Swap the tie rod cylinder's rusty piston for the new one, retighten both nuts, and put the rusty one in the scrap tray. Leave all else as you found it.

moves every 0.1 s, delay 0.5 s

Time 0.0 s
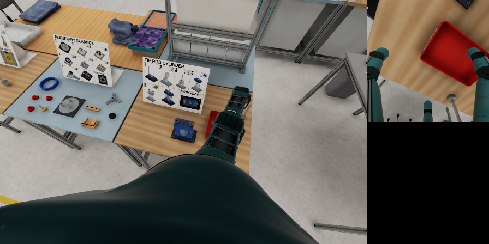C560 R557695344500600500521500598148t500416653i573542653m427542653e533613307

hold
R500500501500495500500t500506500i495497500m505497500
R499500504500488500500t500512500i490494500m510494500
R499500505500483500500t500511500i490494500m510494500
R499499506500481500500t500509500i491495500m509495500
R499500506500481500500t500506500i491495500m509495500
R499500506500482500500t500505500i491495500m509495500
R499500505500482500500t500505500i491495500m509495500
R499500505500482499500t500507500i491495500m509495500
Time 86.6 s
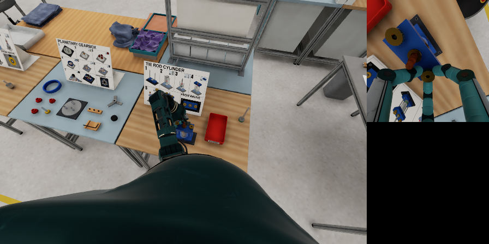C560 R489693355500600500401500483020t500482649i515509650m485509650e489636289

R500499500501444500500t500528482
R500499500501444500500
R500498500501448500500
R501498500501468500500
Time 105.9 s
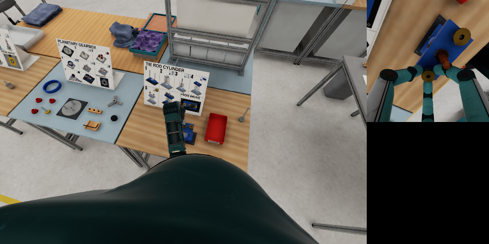C560 R488692356500600500485500401025t500480652i518511652m482510652e496644274

R500501499500523500500
R500501499499544500500
R500501501500554500500
R499501502500556499500
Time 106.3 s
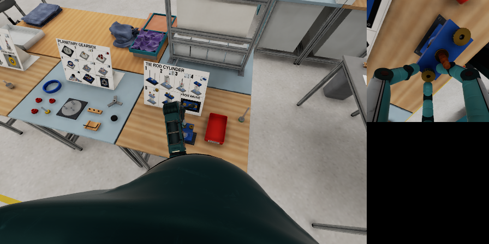C560 R488692356500600500485500401038t500473652i524514652m476514652e496644273

R499501501500556499500
R500500501500551499500
R501499500500532499500
R501499500500512500500
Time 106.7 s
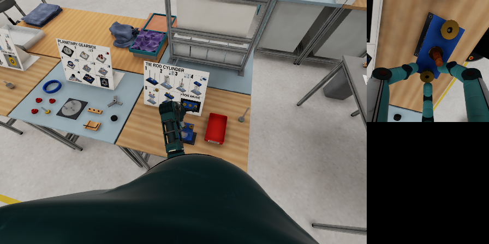C560 R488693356499600499445499417042t500471652i525515653m475514653e493642278

hold
hold
Rt500502500i497498500m503498500
Rt500508500i492496500m508496500
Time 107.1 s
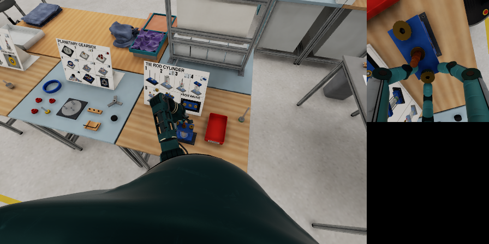C560 R489693355500600501402500479042t500471652i525515653m475514653e489636288

Rt500511501i490494500m510494500
Rt500510501i495497500m505497500
Rt500505500i495497500m505497500
Rt500502498i495497497m505497497
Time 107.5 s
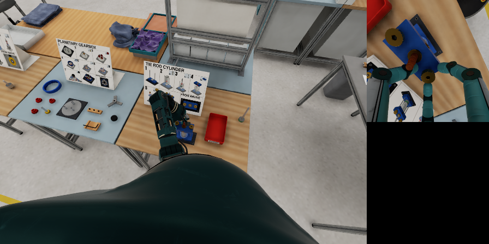C560 R489693355500600501401500483042t500471652i525515653m475514653e488636289

Rt500508495i488493493m513493493
Rt500511494i484491491m516491491
R500500500500496500500t500513494i483490491m518490490
R500499500500477500500t500514493i481489489m519489489
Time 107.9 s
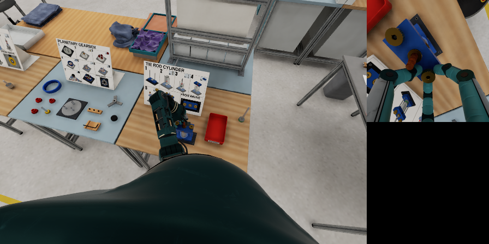C560 R489693355500600500401500483024t500481653i518510653m483510653e489636289

R500498500500456500500m519489488
R500498500500446500500
R500498500500445500500
R500498499500444500500
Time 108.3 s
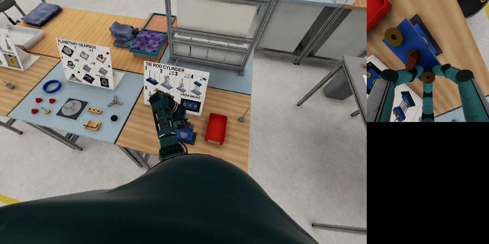C560 R489693355500600500402500481020t500482652i516509652m484509652e489636288

R501499499501448500500
R501499500501468500500
R501500501501488501500
R500500500
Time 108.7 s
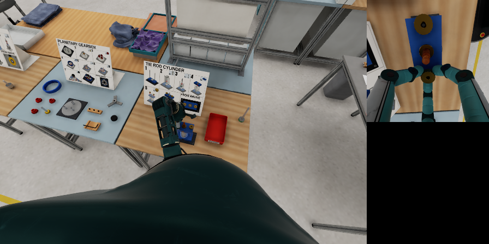C560 R488693356500600499432499427020t500482652i516509652m485509652e491641281

hold
hold
R500498500
R500495500
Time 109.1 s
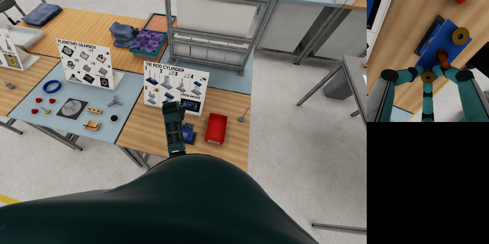C560 R488692356500600500486500401020t500482651i516509652m485509652e496644274

R500492500
R500492499
R500493499
R500494500
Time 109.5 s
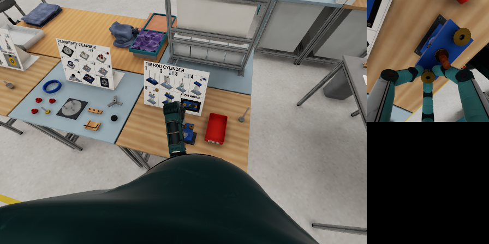C560 R488692356500600500486500401020t500482651i516509652m485509652e496644273

R500496500
hold
hold
R487496496
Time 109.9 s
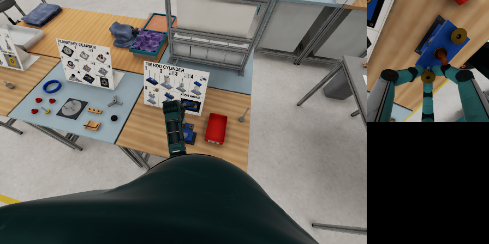C560 R488689356500600500486500401020t500482651i516509652m485509652e496644274

R474494491
R469498490
R471503490
R473505491499500500500
